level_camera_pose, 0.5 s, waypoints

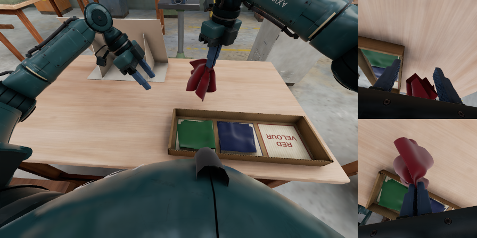R 107 241 428, -8 100 4, 81 4 59, 3. L -108 299 413, 49 87 -5, 9 0 100, 60. Base. Head 10 52. Camera 441, 0 79 62, 100 0 0
R527560357492600504581504559003 L473575353549587495509500600060 B500500500 E500500

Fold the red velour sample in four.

R527558357497600503596502527004 L477573354563578494509500600060 E499500
